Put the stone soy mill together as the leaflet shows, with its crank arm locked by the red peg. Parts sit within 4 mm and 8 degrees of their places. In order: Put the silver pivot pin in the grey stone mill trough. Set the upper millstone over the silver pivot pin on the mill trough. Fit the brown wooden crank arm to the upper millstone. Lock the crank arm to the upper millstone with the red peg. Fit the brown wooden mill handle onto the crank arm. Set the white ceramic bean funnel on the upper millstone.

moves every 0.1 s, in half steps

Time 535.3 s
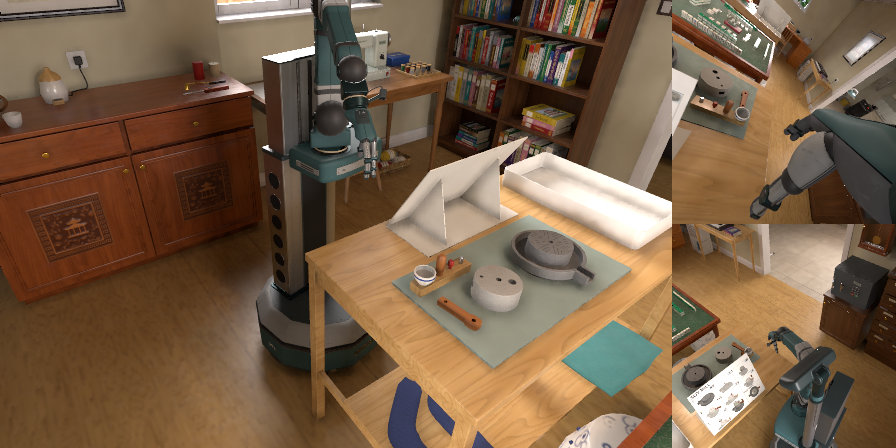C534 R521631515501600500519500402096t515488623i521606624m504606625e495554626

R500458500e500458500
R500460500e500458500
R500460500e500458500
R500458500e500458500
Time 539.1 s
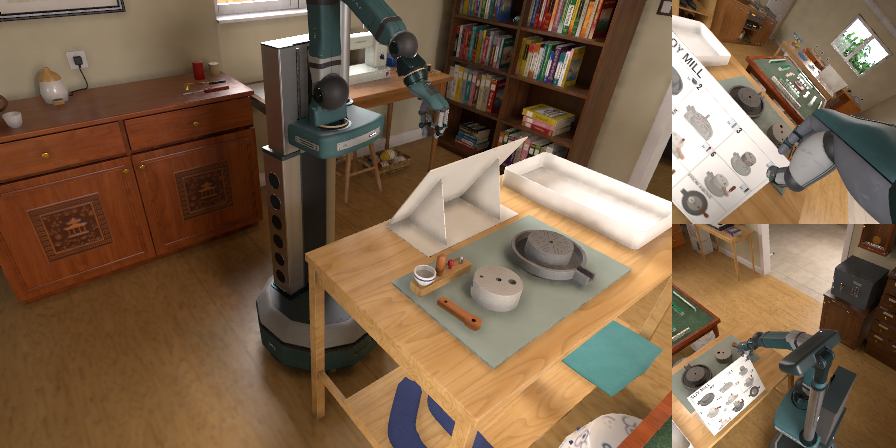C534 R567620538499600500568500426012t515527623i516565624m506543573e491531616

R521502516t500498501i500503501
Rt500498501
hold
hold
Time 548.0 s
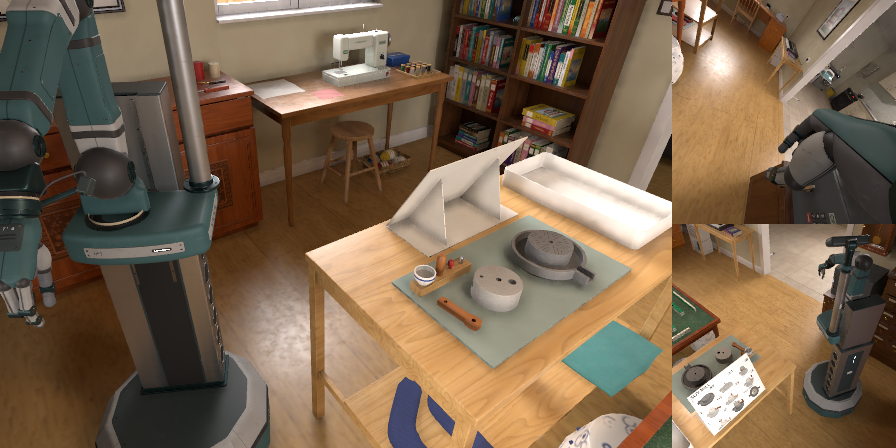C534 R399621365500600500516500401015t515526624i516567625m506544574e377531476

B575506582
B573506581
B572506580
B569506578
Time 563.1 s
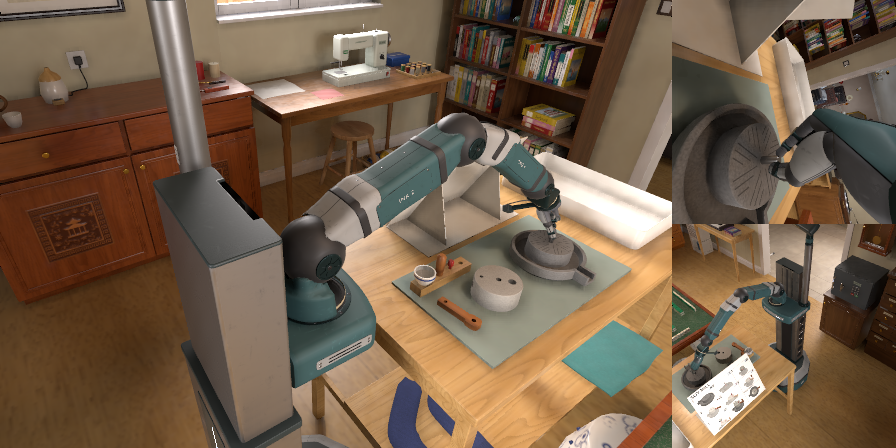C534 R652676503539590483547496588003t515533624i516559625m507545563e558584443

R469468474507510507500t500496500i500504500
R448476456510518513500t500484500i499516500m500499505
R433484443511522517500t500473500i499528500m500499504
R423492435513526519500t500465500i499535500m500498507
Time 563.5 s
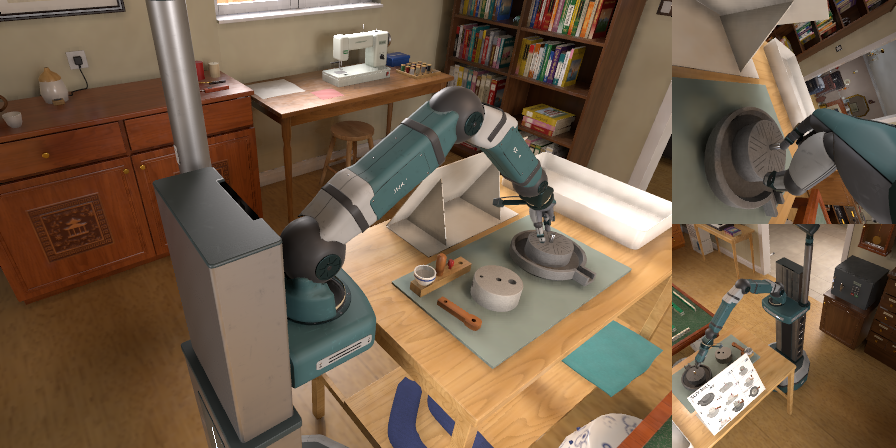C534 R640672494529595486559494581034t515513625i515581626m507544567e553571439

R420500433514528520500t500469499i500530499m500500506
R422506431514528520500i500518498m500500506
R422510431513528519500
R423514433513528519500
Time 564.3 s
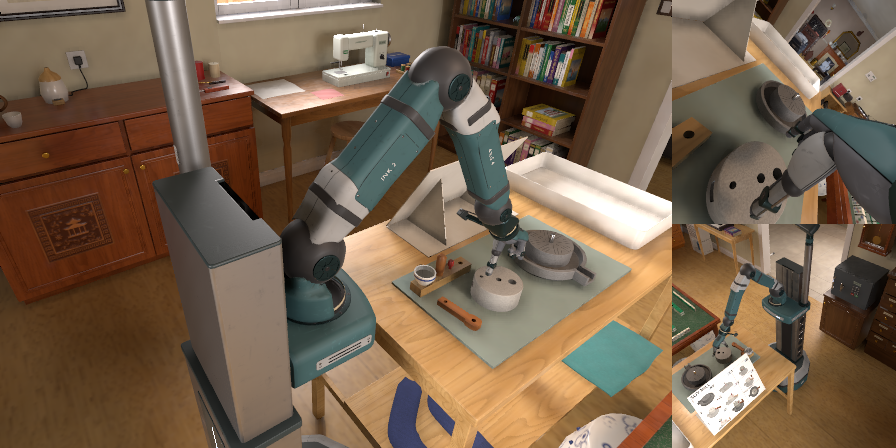C534 R608678468502600499586499551070t515488623i515604624m507543574e542552427

R473528476504512507500
R489518489
hold
hold
hold
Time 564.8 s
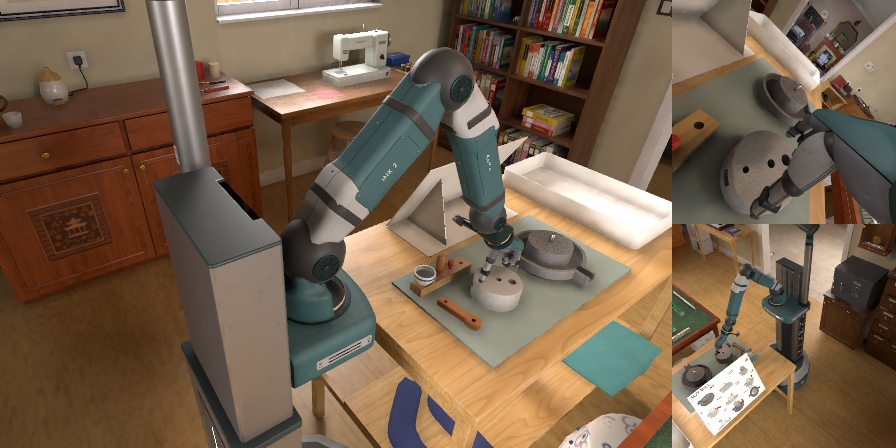C534 R605681466500600500588500548070t515488623i515604624m507543574e543553427

hold
Rt500499500i500504499m500501502
Rt500493497i502511495m499506515
Rt499485492i504517491m497531537
Rt500481488i505520487m497559537
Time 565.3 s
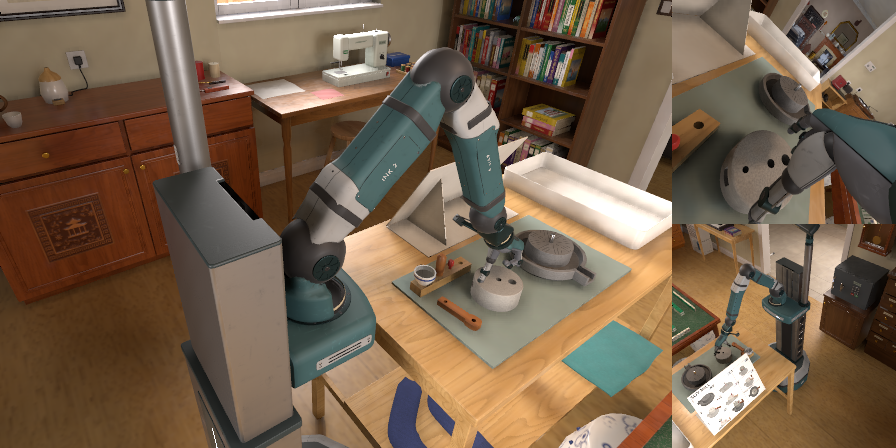C534 R605681466500600500588500548080t515483621i516611621m506546584e543553427

Rt501483487i504513490m499571519
Ri502509492m501558497
Ri501504495m501529492
Rt498499498m500513494
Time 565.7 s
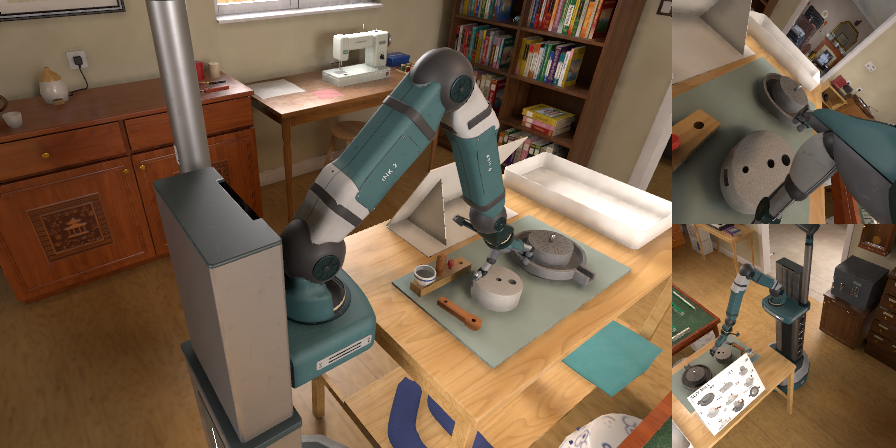C534 R605681466500600500588500548096t516464608i521628609m504623612e543553427

Rt499500500i500499501m500502500
R500506500t500504504i500496504m500497504
R500516500t501505504
R500528500t501503503i500499500m500499500
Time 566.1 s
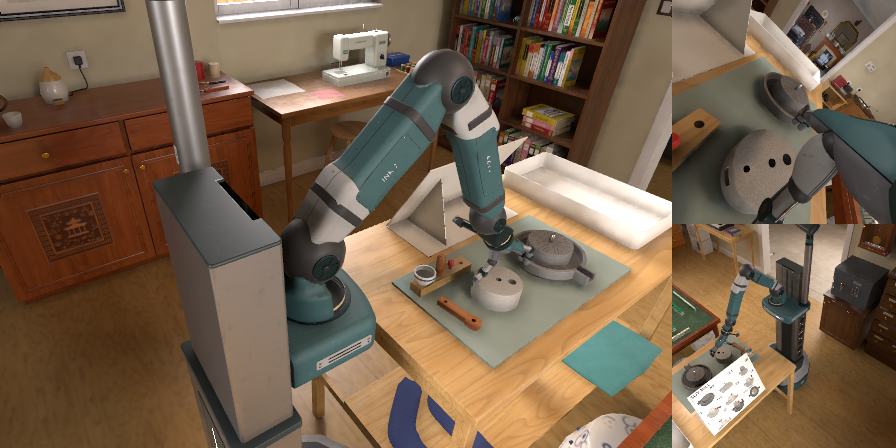C534 R605683466500600500588500548096t515467610i521626611m504626612e543554428

R500536500t500506503i500495502m500498500
R501534501t500501501i500498501m500498501
R500528500t500503501i500498502
R500520500t500509505i500494504m500496502
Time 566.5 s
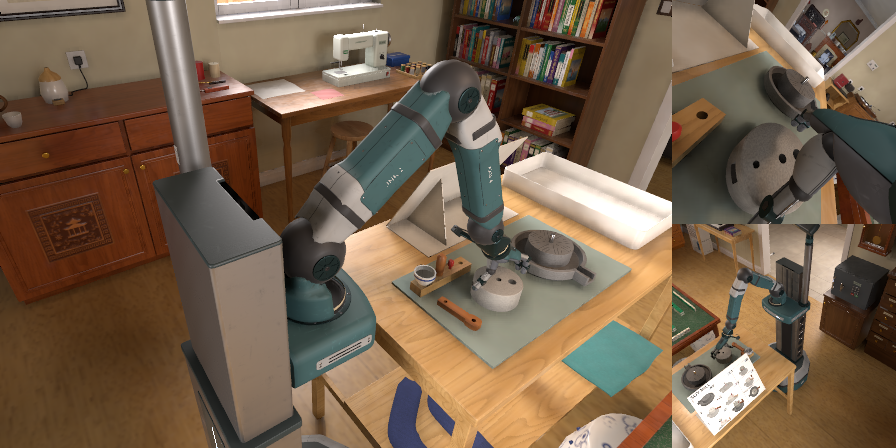C534 R606690466500600500588500548096t515470612i521623612m504624613e547558430

Rt500518509i500488506m500493503
Rt500497498i500501499m500501500
Rt500492496i500505498m500502500
Rt500491495i500503500m500499503
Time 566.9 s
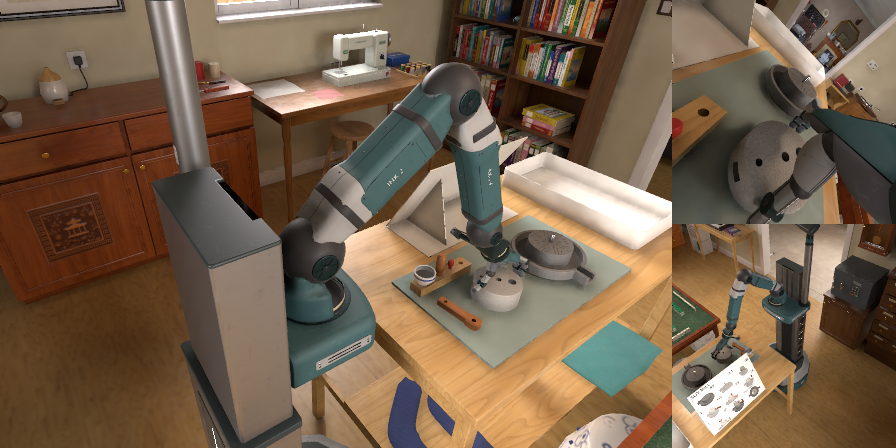C534 R605691466500600500588500548096t515475615i521618615m504622614e548559430

hold
Ri500496503m500496503
Ri500496503m500495503
Ri500496503m500495503
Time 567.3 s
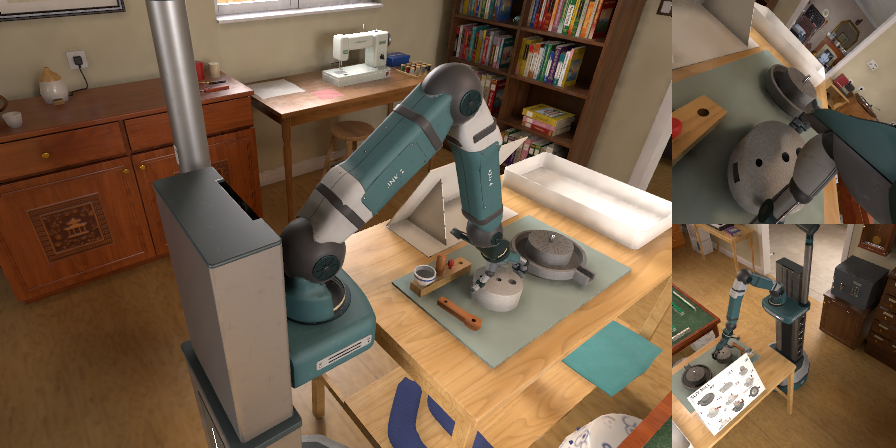C534 R606691466500600500588500548096t515468611i521618617m504618618e548559430

Ri500496503m500495503
Ri500495503m500496503
Rm500496503
Ri501500500m500496503
Rm500495503
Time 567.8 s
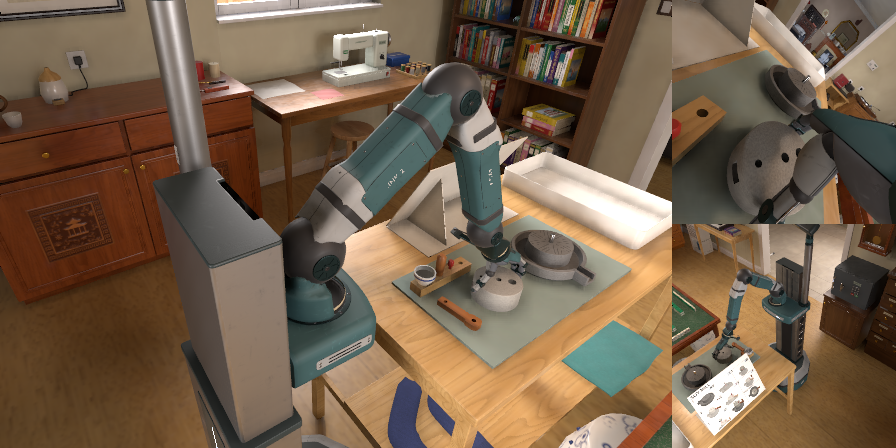C534 R606691466500600500588500548096t515468611i521615619m504612623e548559430

Rt500506504i500494502m500497500
Rt500518509i499484505m500492500
Rt501529512i499476506m500487501
Rt501529509i499476505m500487501
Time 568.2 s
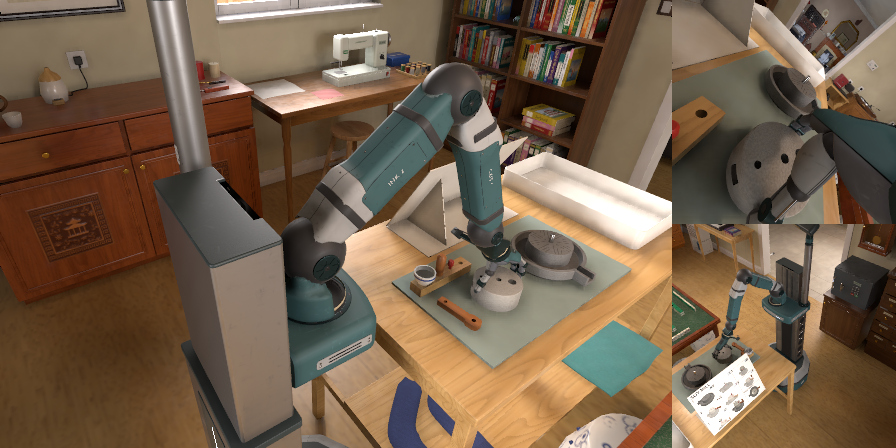C534 R606691466500600500588500548096t515479618i521609621m504609623e548559430

Rt501529508i499474506m500483503
Rt501530507i499474506
hold
Ri499473506
Rt502528506i499472506
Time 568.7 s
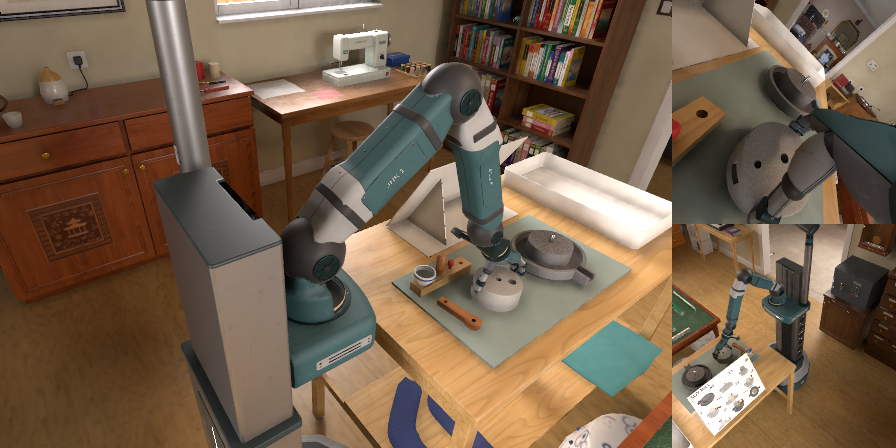C534 R606690466500600500588500548096t515481619i521610621m504609624e548559430

hold
R500500500
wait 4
Rt501519506i499484505m501490502
Rt500501500i500498500m500499500
Rt500498499i500502499m500502499
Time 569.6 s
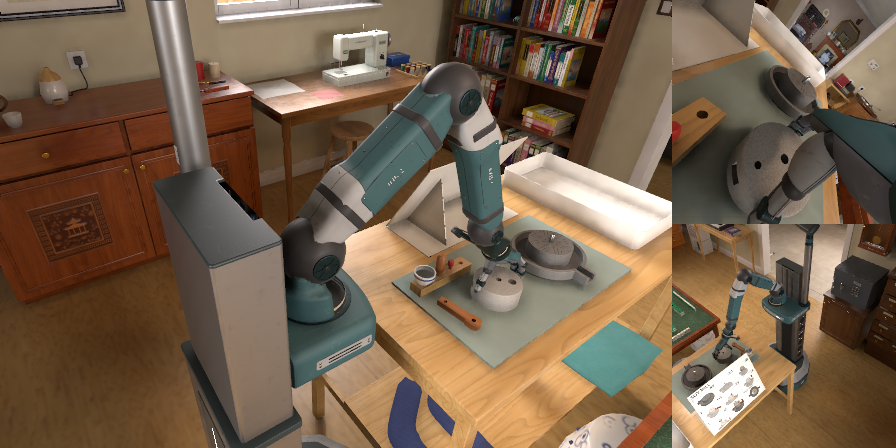C534 R606690467500600500588500548096t514479619i521612621m503611624e548559430

Rt501497498i500503498m500504498
Rt501494496i500508494m500510492
Rt502488489i500514489m501515488
Rt499492494i500510492m501511491
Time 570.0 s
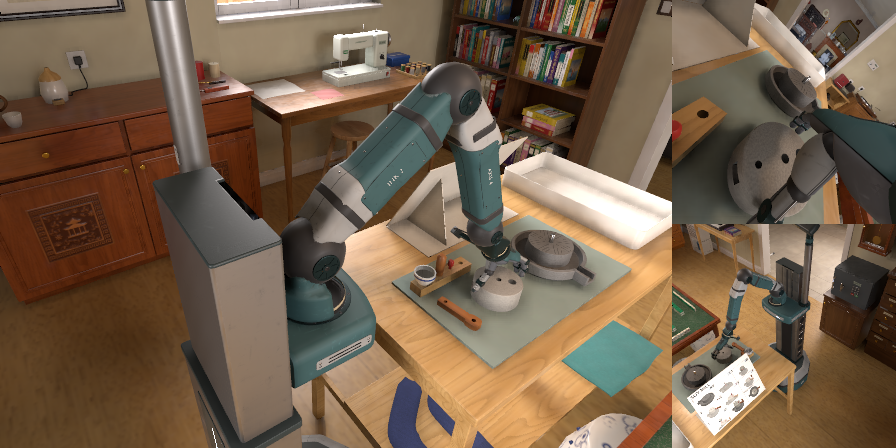C534 R606690467500600500588500548096t516468612i521623612m504623614e548559430

Rt500497497i500505497m501505496
hold
Ri500499501
R500492500
R499478499
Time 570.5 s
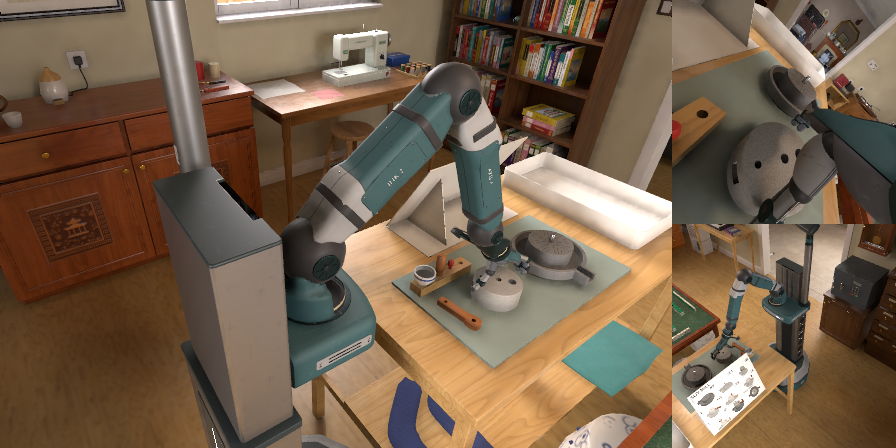C534 R606690467500600500588500548096t515468611i521625612m504626612e547559430

R497464497
R499456499
R500464500
R500482500
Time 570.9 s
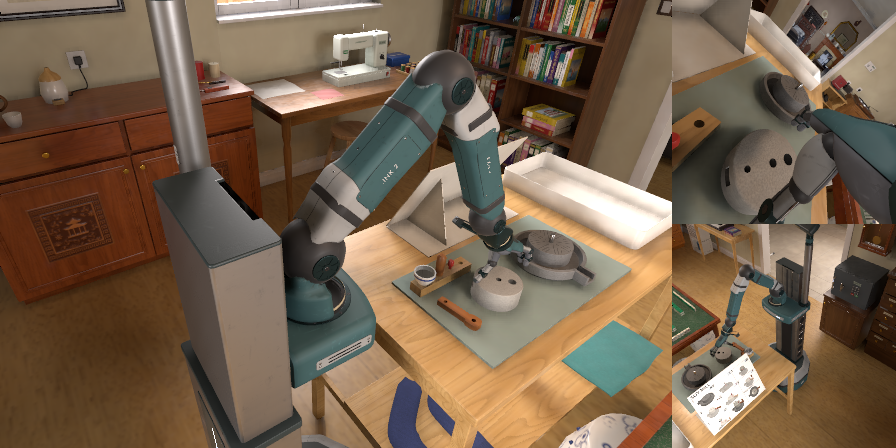C534 R606682466500600500588500548096t515468611i521624612m504626612e543554427

hold
hold
R501516499t500501500
R501534499t500503502i500498502m500499501
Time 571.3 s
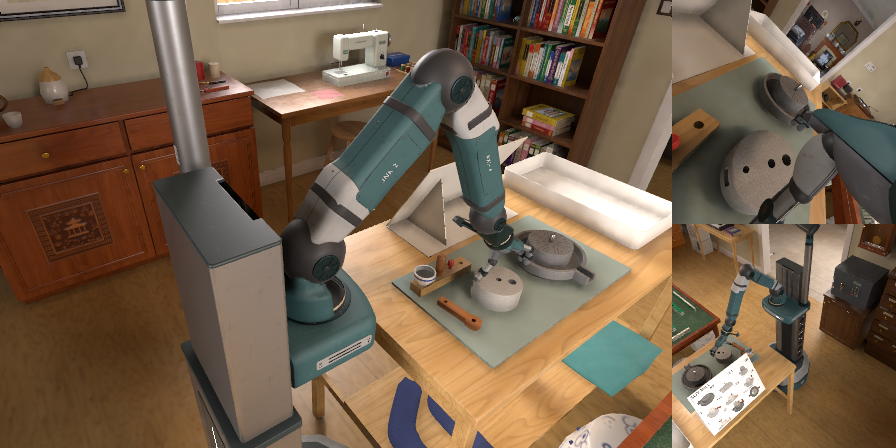C534 R606683466500600500588500548096t515468611i521624612m504626612e543554428

R501544499t500501500i501500500m500501500
R501540501t500502501i500498501m500499500
R500524500t500499500i500500499m500499501
Rm500499501
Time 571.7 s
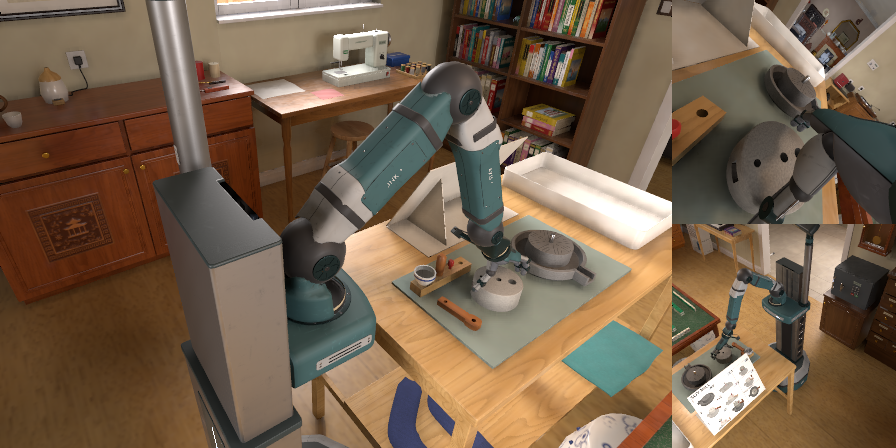C534 R606690466500600500588500548096t515470612i521623613m504625613e548559430

R499502499t500499500i500501500
Rt500504502i500497503m500495504
Rt500505503
Ri500495504m500494504
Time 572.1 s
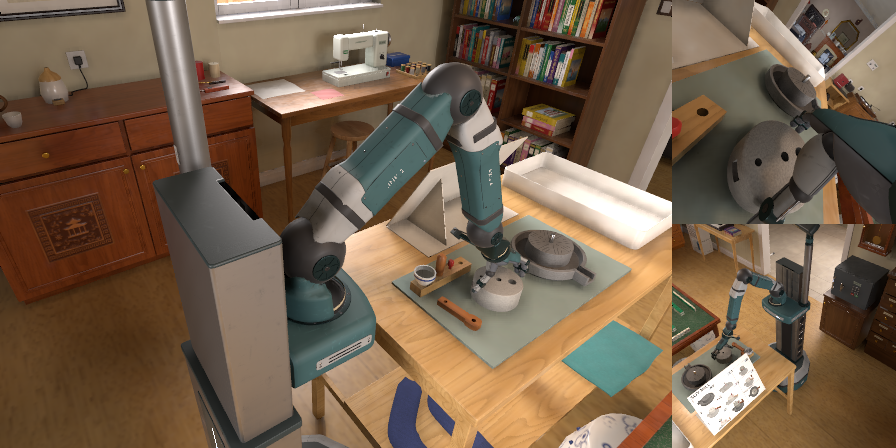C534 R606691466500600500588500548096t515472614i521621614m504621616e548559430

Ri500495504m500494504
Rt500501501i500494504m500495504
Rt500502501i500493504m500495503
Rt500503501i500494503m500494503
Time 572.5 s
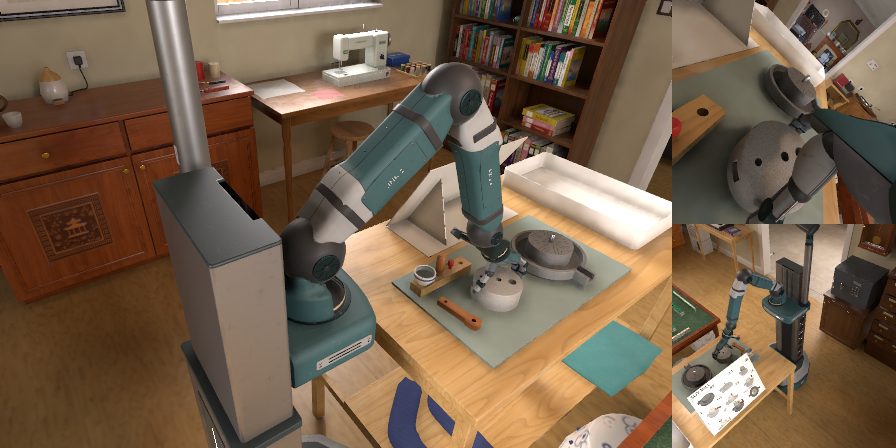C534 R606690466500600500588500548096t515475616i521615619m504614621e548559430

Rt500504502i500499500m500494503
Rt500504503m500495503
Rt500504502m500501499
Rt500504501i500497501m500497500
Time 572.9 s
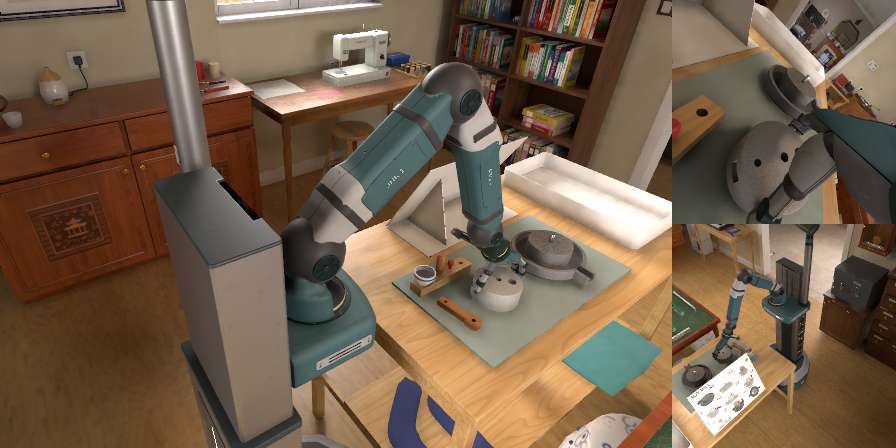C534 R606690466500600500588500548096t515479619i521614619m504612623e548559430

Rt500517505i500487505m500490502
R500500500t501530506i499478506m500484502
Rt501534506i499476506m500483502
Rt501534506i499476506m500483503
hold
R500496500t501534505
R500494500
R500488500
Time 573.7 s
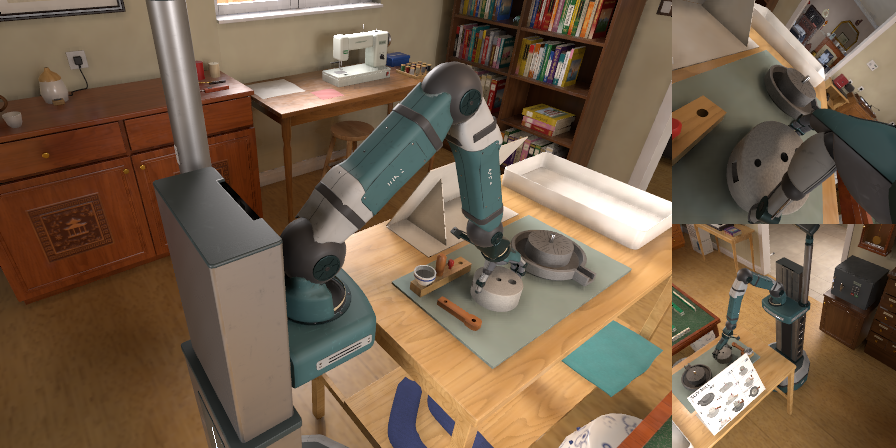C534 R606690466500600500588500548096t515483620i521612620m504611624e548559430

R500484500
R501478499i499475506m501481502
R503474500
R503476500t498532504
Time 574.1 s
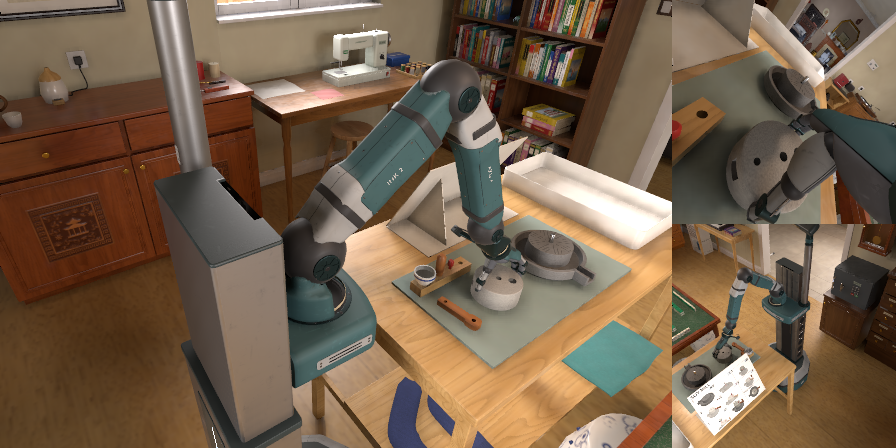C534 R606688466500600500588500548096t517484621i521613620m504611624e546557429

hold
hold
hold
R503478503
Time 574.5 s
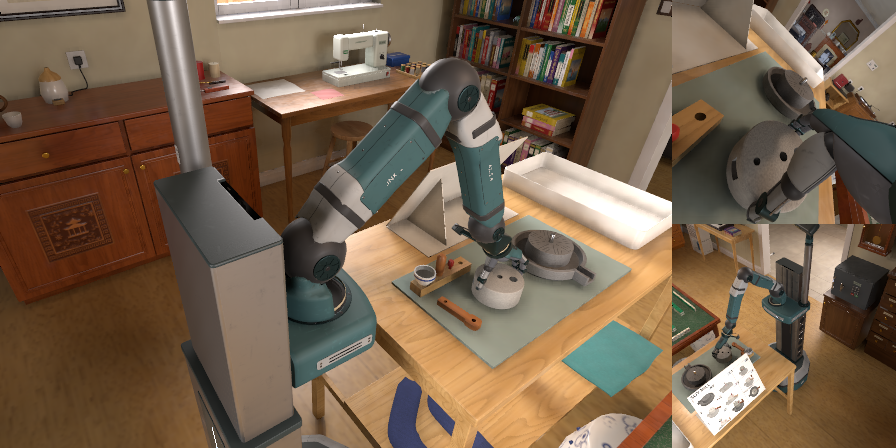C534 R606688466500600500588500548096t517484621i521613620m504612624e546557429

R508466509t497531504i499473506
R521454519
R534440526500498500500
R548434537
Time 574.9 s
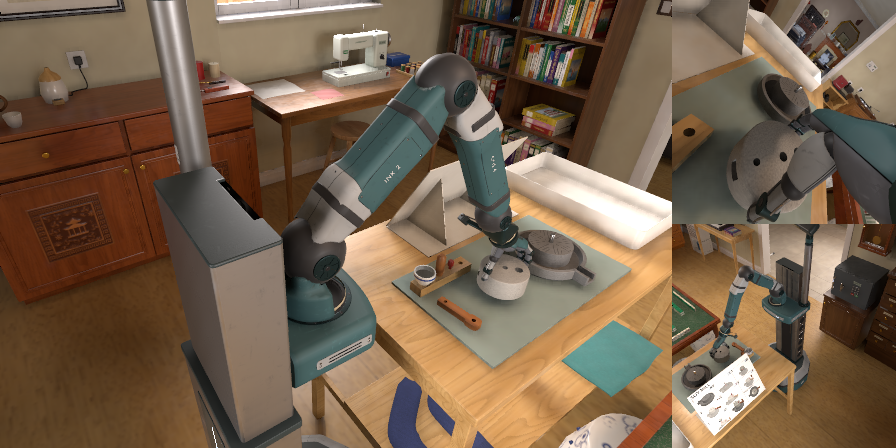C534 R609682469499600500588501548096t516483621i522613620m504612624e544555428

R556436543501498499500t496531504m501480502
R562442549501498499500
R564444552
R566446553501498499500
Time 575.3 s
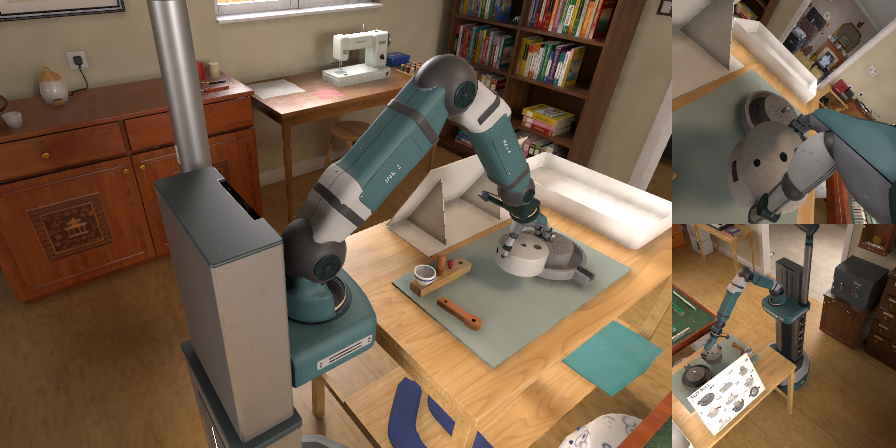C534 R623670479499600500587501550096t515483621i522612620m504612624e545556430

R566448553500496497500
R569452553
R570454555
R571458556503498497500
